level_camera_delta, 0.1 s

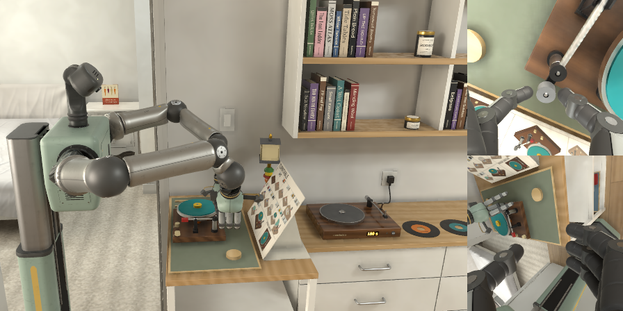R -1 619 1277, -1 79 61, 1 61 -79, 50, tips 0 -35 145, 23 33 147, 0 33 147, -23 33 146. L -34 836 1717, 2 100 -4, -51 5 86, 29, tips 0 24 145, 23 -96 135, 0 -22 146, -23 -101 130. Base. Camera 954, 1 32 95, 100 -2 0

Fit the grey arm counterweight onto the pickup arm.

R500500500500500500499t500500500i500500500m500500500r500500500 L499476499500500500503t500502500i500496497m500498500r500500500 B500500500
